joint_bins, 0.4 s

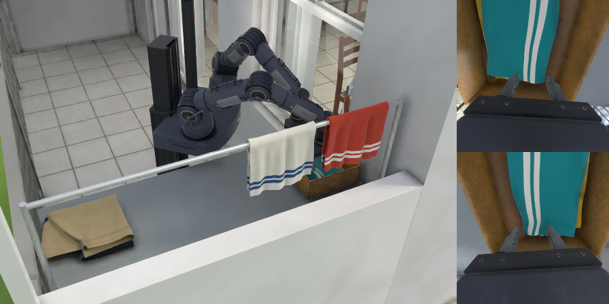R joints -6 62 1 64 -25 59 65, 612 -139 895, 0 0 -100, 71 71 0, 58. L joints -53 65 -44 91 31 46 -41, 474 1 898, 0 -1 -100, -70 -72 0, 58. Torso joints 569. Base. Camera 775 -1726 2143, -27 75 -60, 94 34 0

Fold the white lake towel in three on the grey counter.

122 105 126 135 134 144 137 129 118 104 119 130 112 148 122 140 127 128 128 128
